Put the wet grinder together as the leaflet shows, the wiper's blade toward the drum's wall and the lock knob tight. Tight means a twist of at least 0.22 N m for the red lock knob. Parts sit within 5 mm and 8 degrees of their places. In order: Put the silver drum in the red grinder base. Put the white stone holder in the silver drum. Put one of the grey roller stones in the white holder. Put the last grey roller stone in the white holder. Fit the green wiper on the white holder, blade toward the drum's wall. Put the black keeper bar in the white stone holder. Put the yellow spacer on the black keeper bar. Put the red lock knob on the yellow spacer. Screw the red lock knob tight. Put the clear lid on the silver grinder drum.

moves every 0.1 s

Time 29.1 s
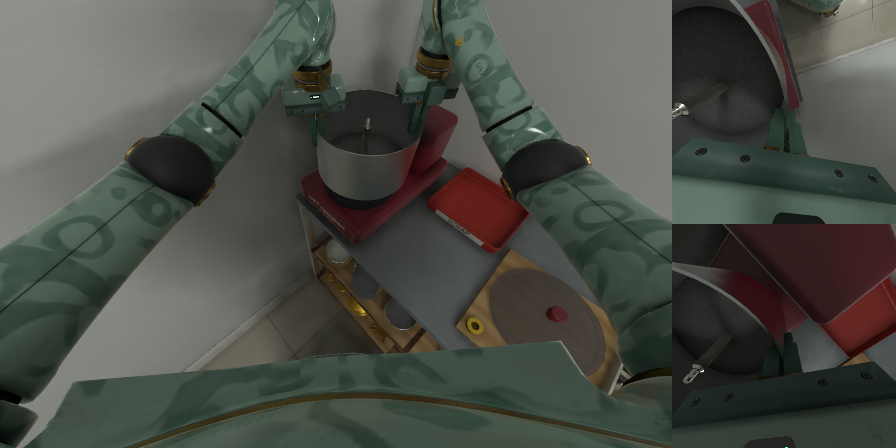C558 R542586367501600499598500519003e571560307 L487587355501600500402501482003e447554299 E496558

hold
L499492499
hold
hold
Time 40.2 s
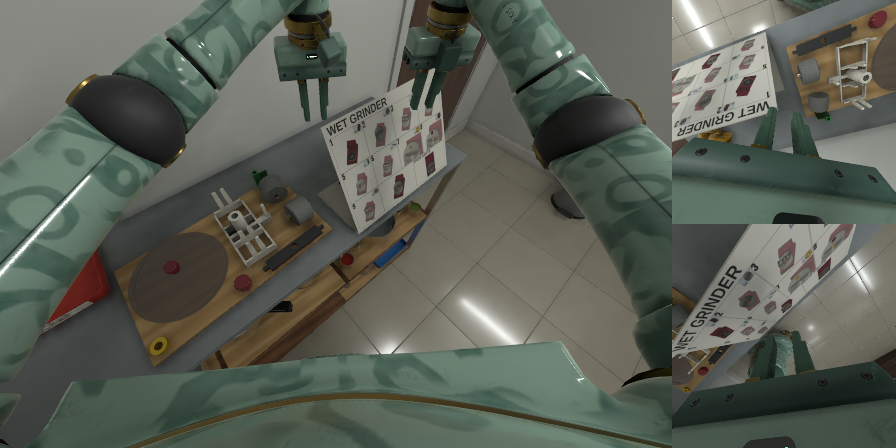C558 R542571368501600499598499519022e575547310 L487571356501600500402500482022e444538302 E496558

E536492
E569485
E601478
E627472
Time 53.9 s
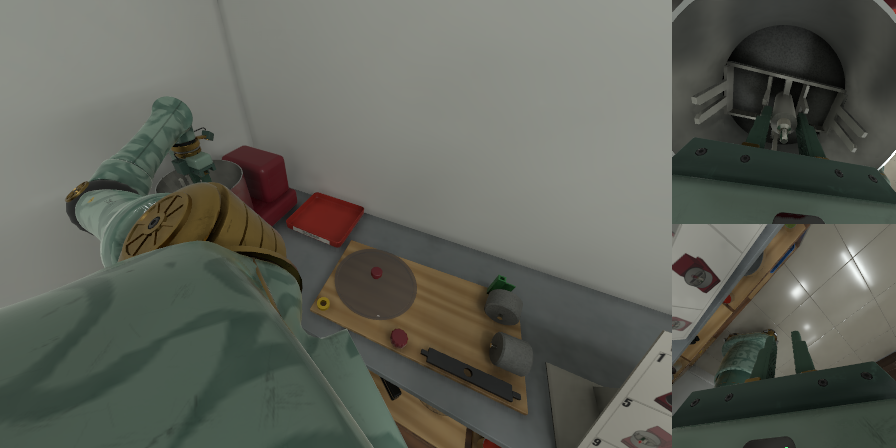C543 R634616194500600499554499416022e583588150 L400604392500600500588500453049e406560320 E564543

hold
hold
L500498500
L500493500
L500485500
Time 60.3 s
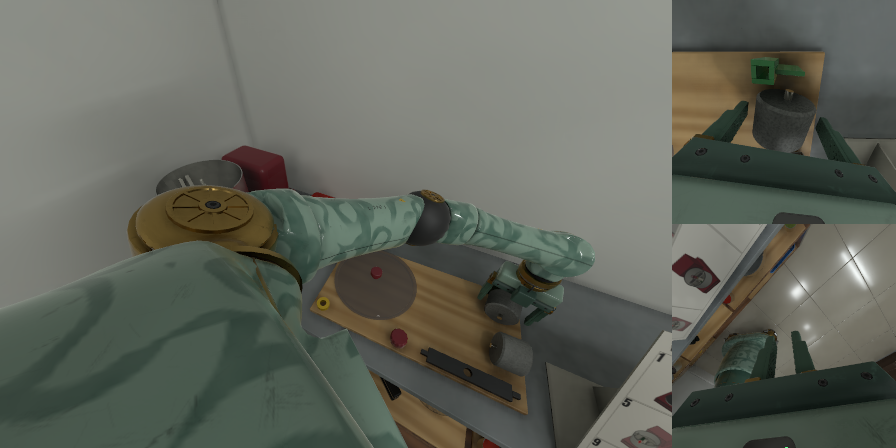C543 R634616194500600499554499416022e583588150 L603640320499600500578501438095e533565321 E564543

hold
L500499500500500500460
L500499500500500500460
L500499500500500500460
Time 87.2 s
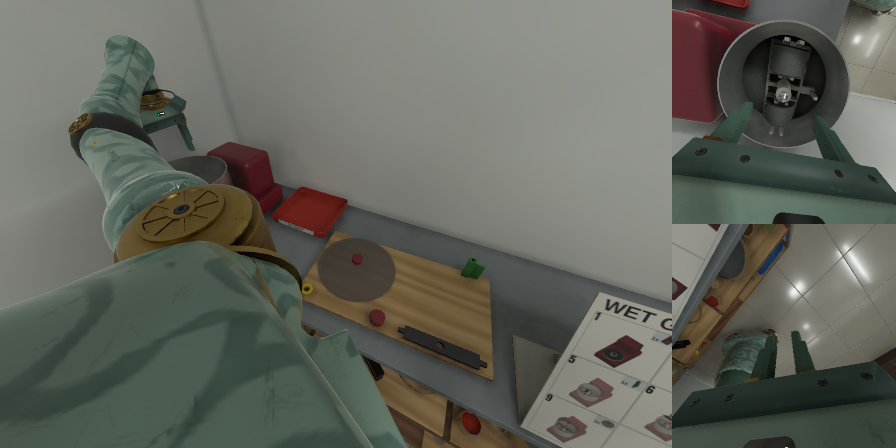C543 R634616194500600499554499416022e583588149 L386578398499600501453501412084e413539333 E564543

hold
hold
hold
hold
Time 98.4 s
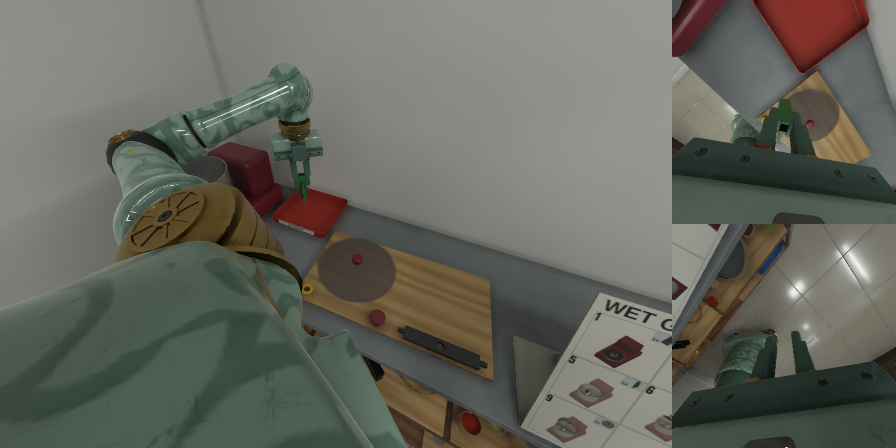C543 R634616194500600499554499416022e583588150 L473585378501600499598499522017e417547337 E564543

L447485513500511501500
L446486512500511501500
L445487511500511501500e484491482
L445489511500511501500e483485480
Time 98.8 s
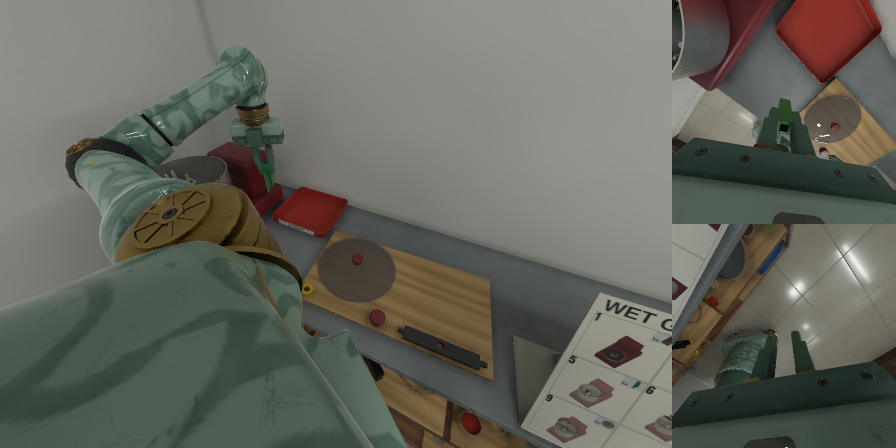C543 R634616194500600499554499416022e583588150 L450580383500600499600500506017e409547328 E564543

L446490510500511501500e486487482
L446491508501511501500e489491485
L445493507501511500500e490494485
L443495503500511500500e491498485
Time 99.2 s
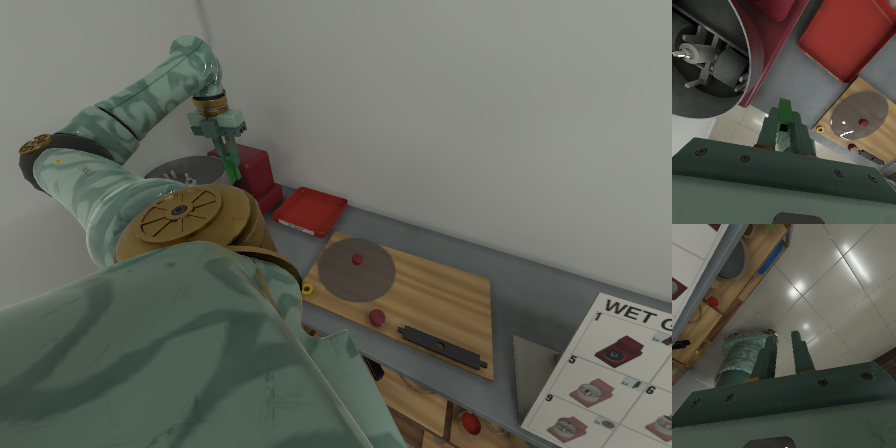C543 R634616194500600499554499416022e583588150 L426576386501600499599499489017e404543321 E564543

L444496499500511501500e492498486
L444497498501511501500e493502487
L445499498501510501500e496504493
L444500498500511501500e498502496
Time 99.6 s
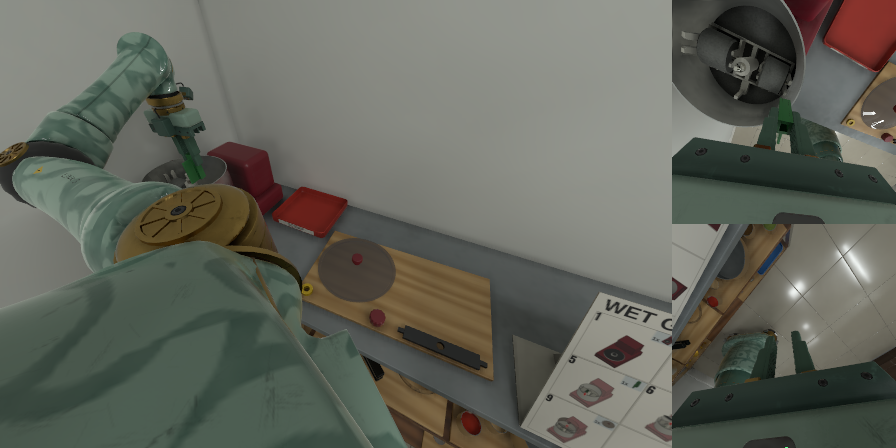C543 R634616194500600499554499416022e583588150 L402576385500600499596500473017e401543317 E564543

L445500499500511501500
L447500499501510501500
L454504498501509501500
L469515498500506501500
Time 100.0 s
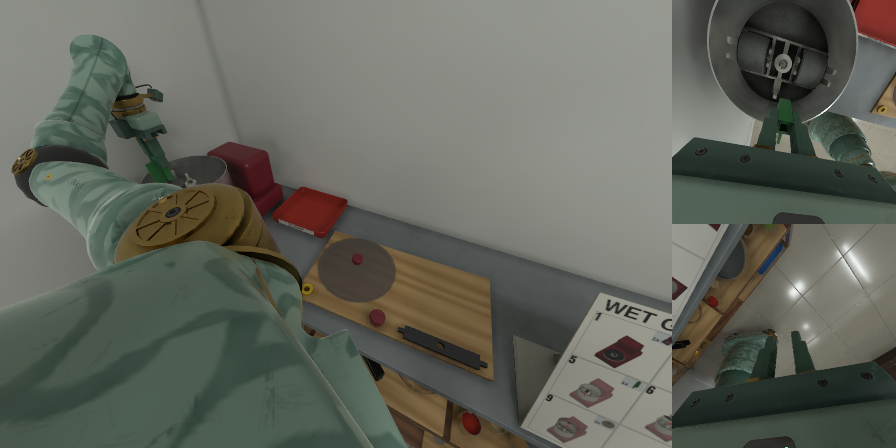C543 R634616194500600499554499416022e583588150 L382577384500600500591500460017e403545319 E564543

L484525499500503501500
L494528499
L498527499
L499519499
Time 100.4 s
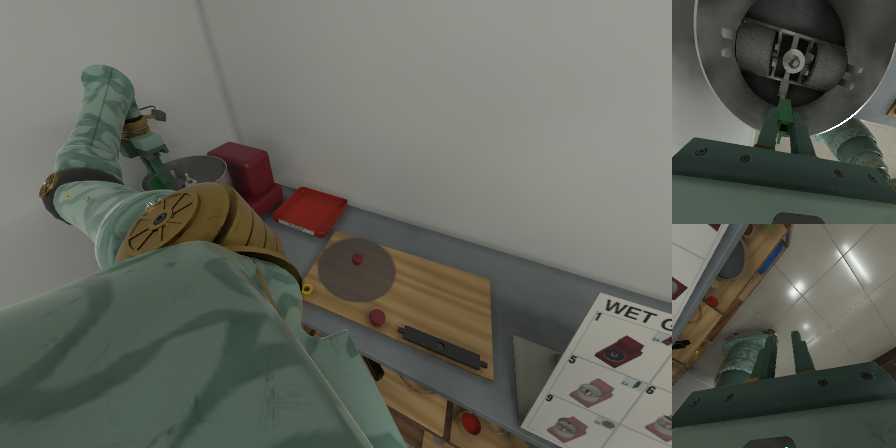C543 R634616194500600499554499416022e583588150 L379589384500600500591500458017e404554319 E564543

L499511499
L500505499e502507503
Le502505503
hold
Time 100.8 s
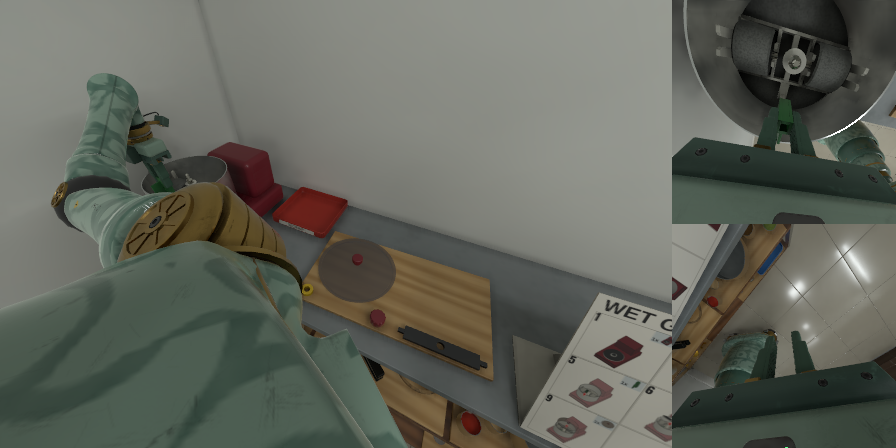C543 R634616194500600499554499416022e583588150 L379591383500600500591500458017e405557319 E564543

hold
hold
hold
L499500500
hold
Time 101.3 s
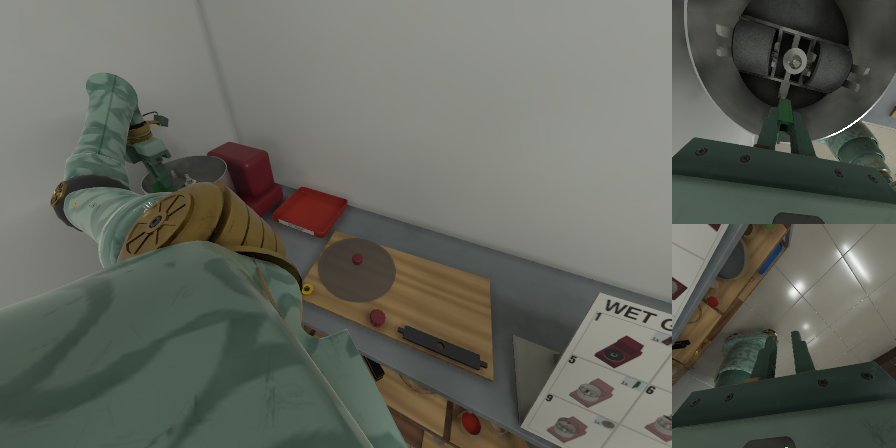C543 R634616194500600499554499416022e583588150 L379591383500600500591500458017e405557319 E564543

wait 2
L499500499
L498501497
L498502497
L499502498
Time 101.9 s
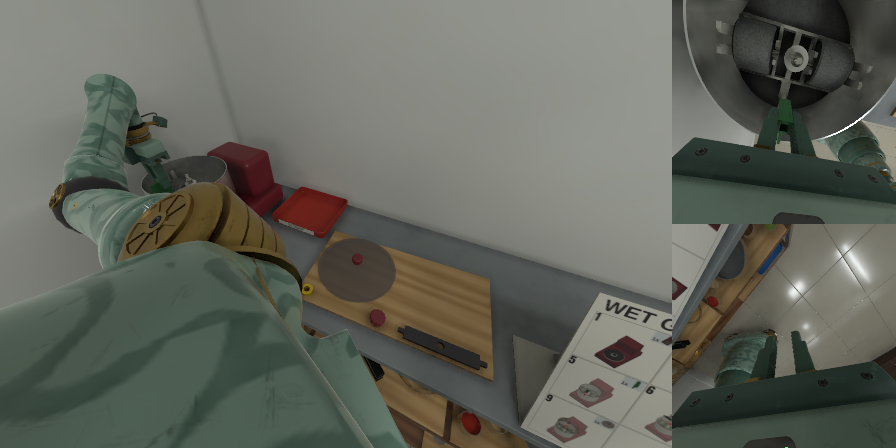C543 R634616194500600499554499416022e583588150 L378592383500600500591500458017e404558318 E564543

hold
L500501500
hold
L499501500
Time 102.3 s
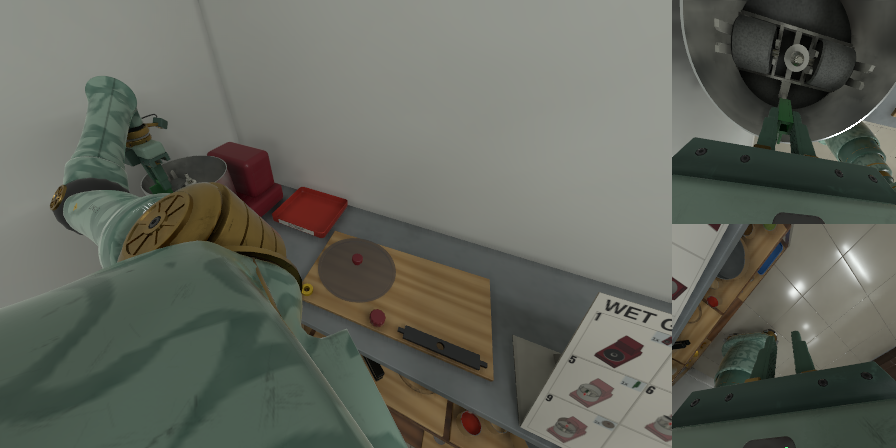C543 R634616194500600499554499416022e583588150 L378592383500600500591500458017e404558318 E564543

L499501500
L500501500
L500501499
L500501499
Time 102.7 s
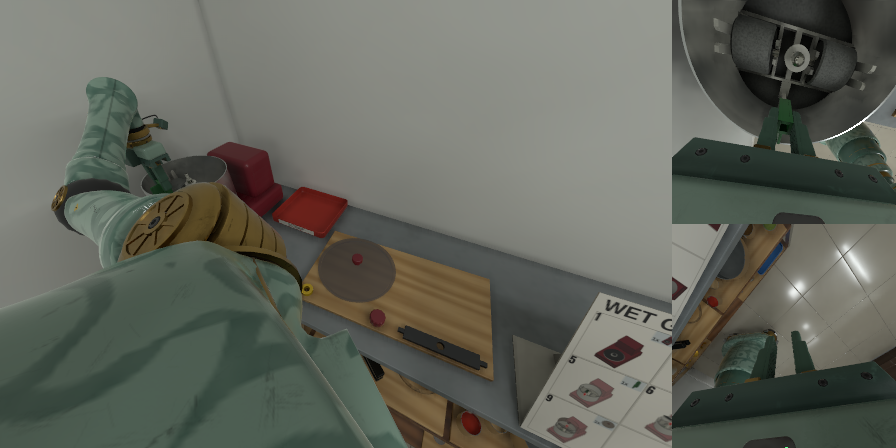C543 R634616194500600499554499416022e583588150 L378593383500600500591500458017e405558318 E564543

L500502500
L500503500
L500503500
hold
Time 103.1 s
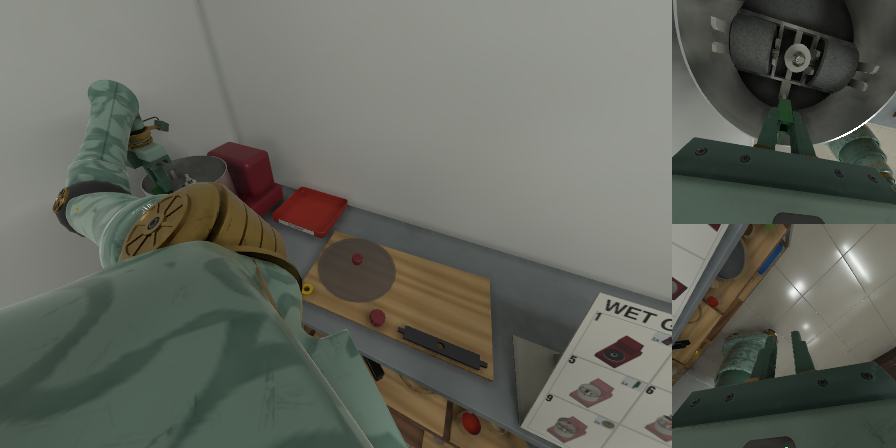C543 R634616194500600499554499416022e583588150 L378594383500600500591500458017e405559318 E564543

hold
hold
L500505499
L500511499
L500516499
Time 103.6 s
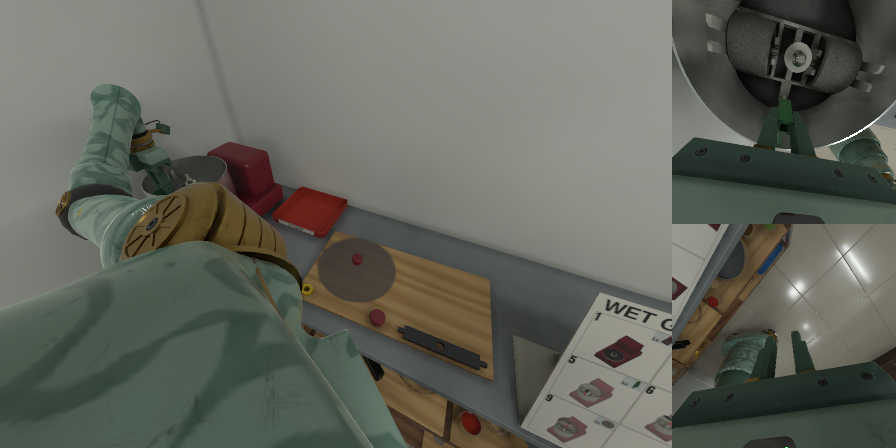C543 R634616194500600499554499416022e583588150 L378597382500600500591500458017e405561318 E564543

L500518499
L500516500
L500513500e505511503
L500509500e507512506
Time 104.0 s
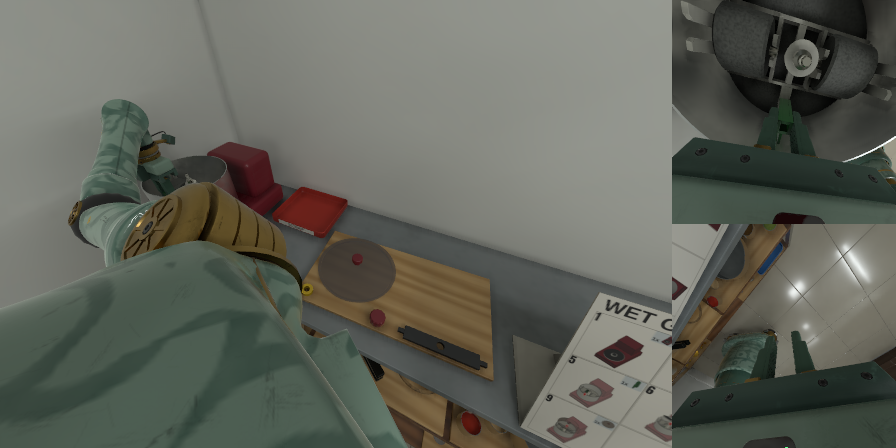C543 R634616194500600499554499416022e583588150 L378604382500600500591500458017e407565318 E564543

L499506500e510514507
Le508510505
L500500500499500500518
L500500500
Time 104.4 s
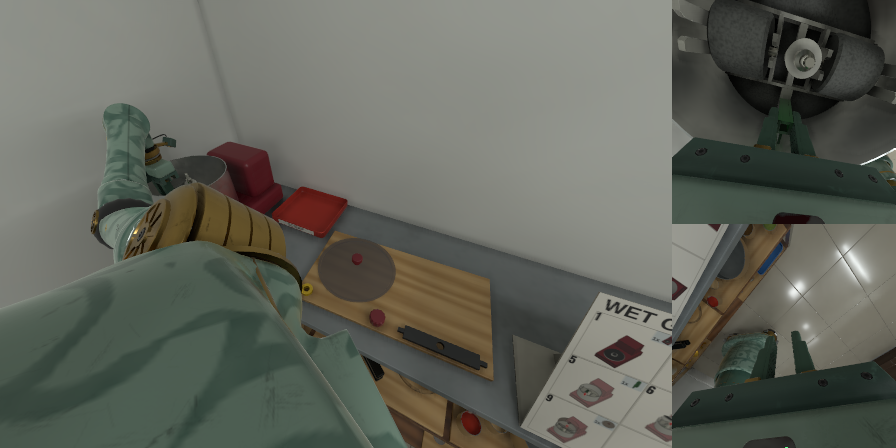C543 R634616194500600499554499416022e583588150 L378605382500600500591500458017e409569320 E564543

hold
hold
hold
hold
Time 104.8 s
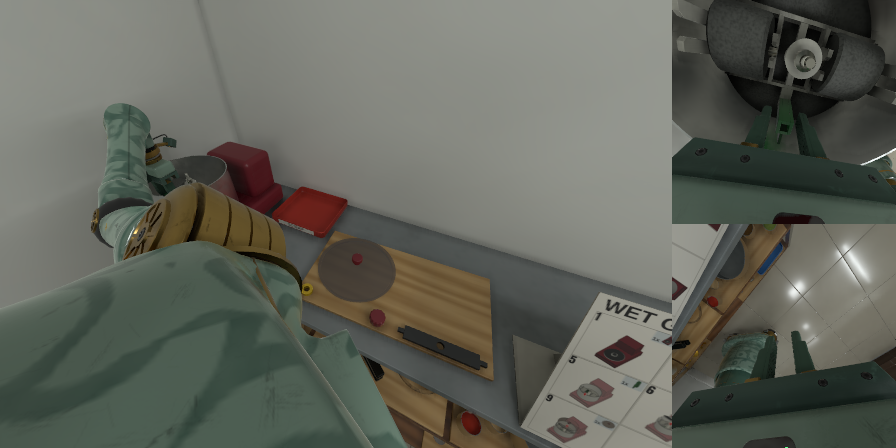C543 R634616194500600499554499416022e583588150 L378605382500600499591500458035e409569320 E564543

L500499499
L499493499
L499484500
L500471501
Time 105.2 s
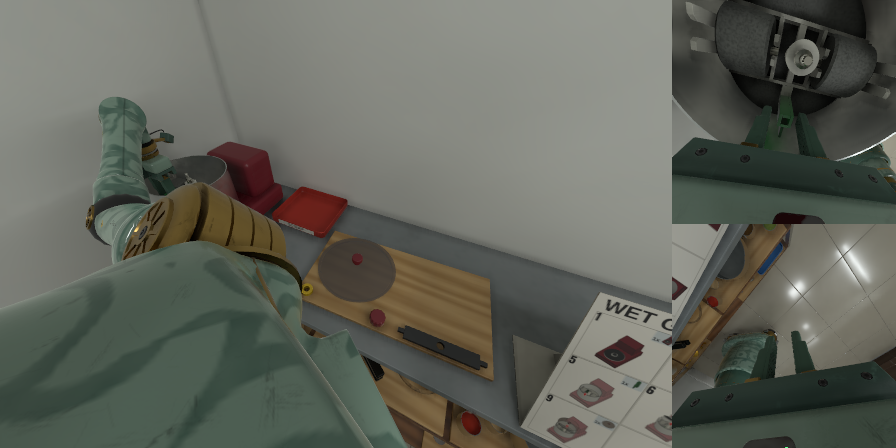C543 R634616194500600499554499416022e583588150 L378602382500600499591500458035e409567320 E564543

L502460500
L510456499500498500500
L521458497500495500500
L536474494500492500500e482471479
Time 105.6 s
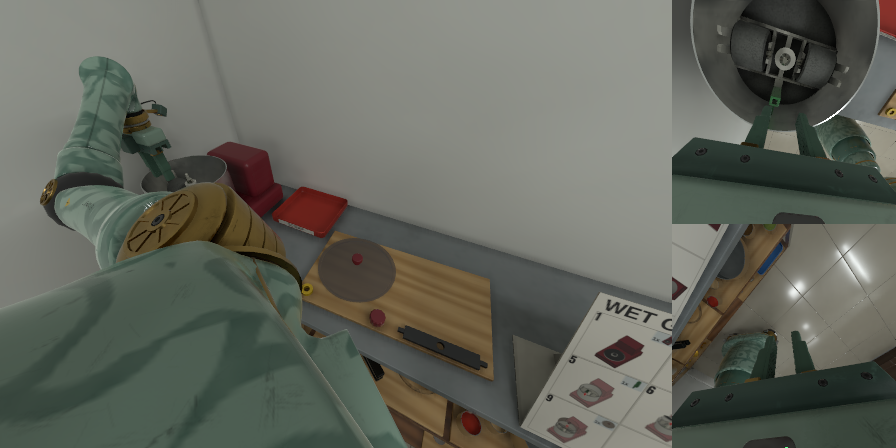C543 R634616194500600499554499416022e583588150 L383584382499600500592501461035e404555318 E564543

L549490491500489500500e484480476
L554499490500488499500e489487481
L555501490500488498500e493489487
L555502490499488498500e496490492
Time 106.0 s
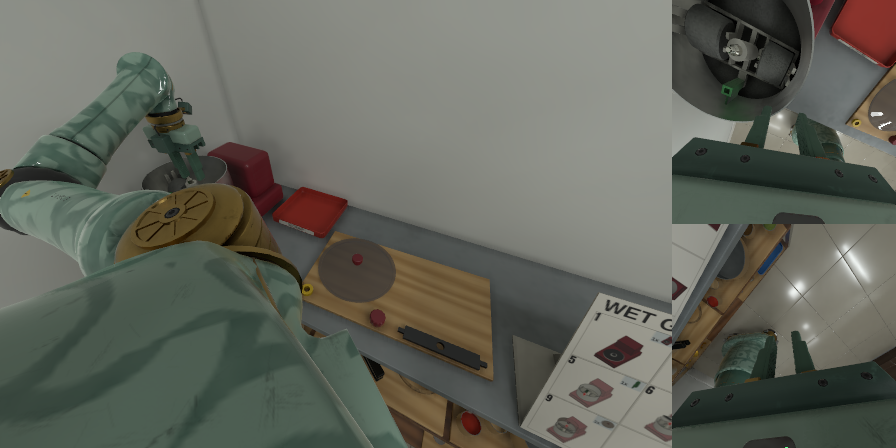C543 R634616194500600499554499416022e583588150 L408582378499600500598501479035e399548310 E564543

L556503489499487499500e498489497
L555505488500487499500e500488502
L554507487500488499520e501491504
L554510485500488498500e503493507
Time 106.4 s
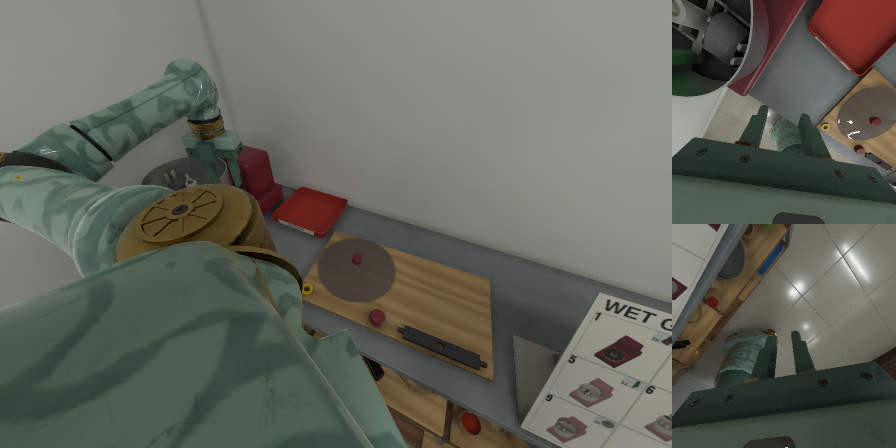C543 R634616194500600499554499416022e583588150 L431584373498600500600502498055e398544310 E564543

L554512484500487498500e505494511
L553515484500488499500e507495515
L553517484500488499500e509496519
L552517484500488499500e512497523
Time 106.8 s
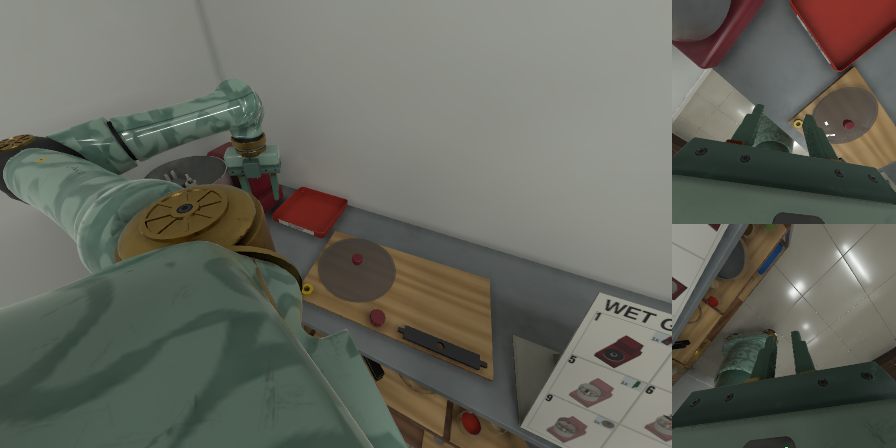C543 R634616194500600499554499416022e583588150 L454591366499600500599501516055e401541316 E564543

L552516484500488499500e515497526
L553517483500488499500e520497530
L554518483500488499500e524498533
L553517482500488499500e529499535
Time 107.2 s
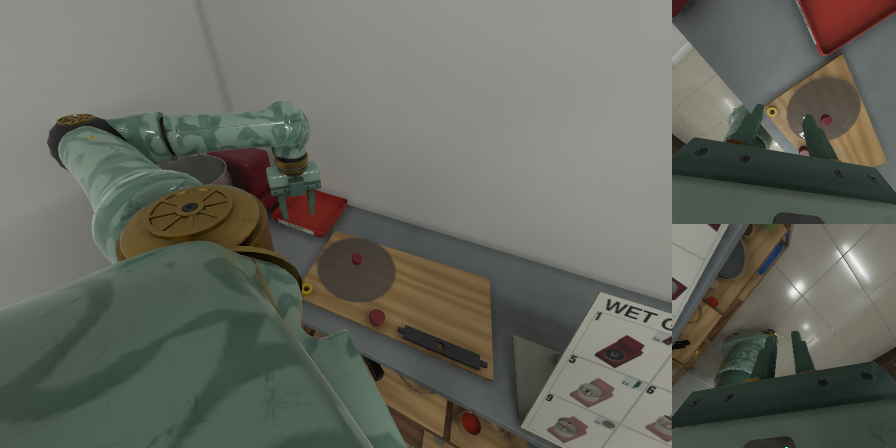C543 R634616194500600499554499416022e583588150 L477598359499600499594502534055e409539329 E564543

L551516480500488499500e533500535
L550516478500488499500e536501534
L549516477501488499500e538503532
L548516476501488499500
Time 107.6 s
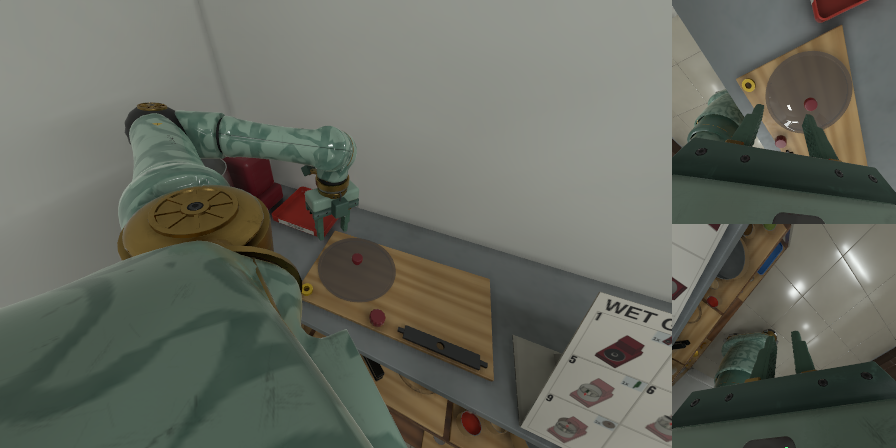C543 R634616194500600499554499416022e583588150 L498606350499600499586502550055e425539344 E564543

L547516475500488499500
L547516472500488499500
L546515470500488499500
L545515466500487499500
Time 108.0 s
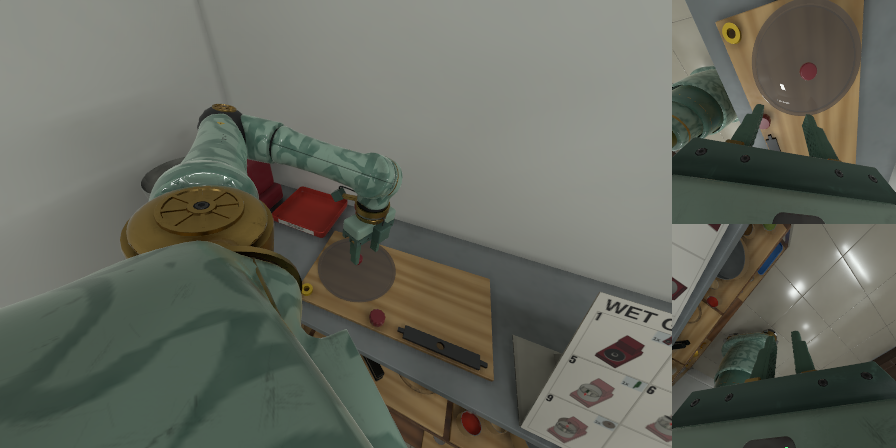C543 R634616194500600499554499416022e583587150 L518613337499600499576502565055e447543355 E564543

L544515465500487499500e559509512
L542515464500487499500
L541514464501487499500
L539515462500488499500
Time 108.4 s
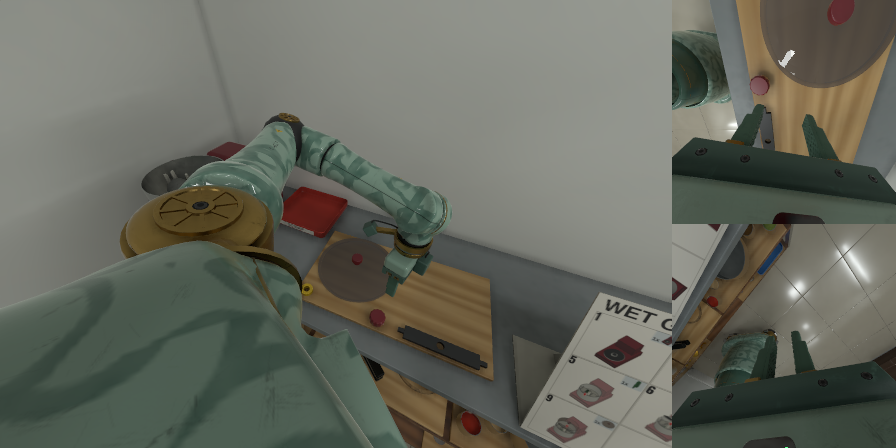C543 R634616194500600499554499416022e583588150 L534619324499600499563502578055e473548359 E564543

L539515461500488498500
L538515461500488499500
L538517463500488499500
L534522468500489499500
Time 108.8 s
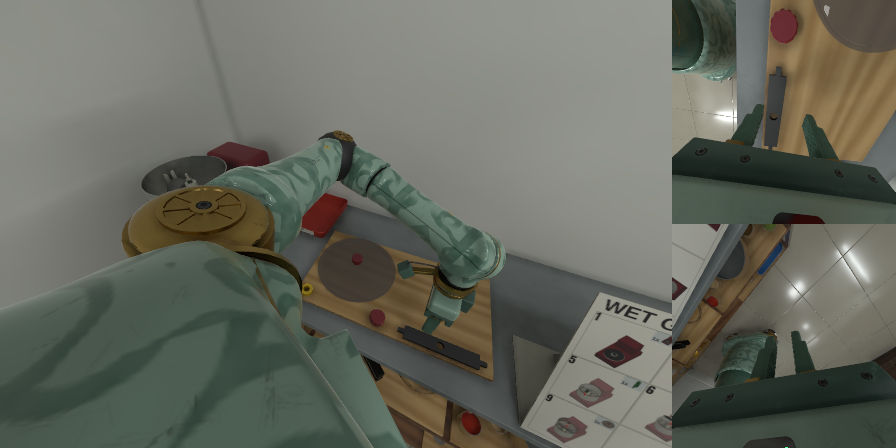C543 R634616194500600499554499416022e583588150 L552628306499600499546501589055e497554353 E564543

L527526473500490499500
L517528483
L509527492
L504520498
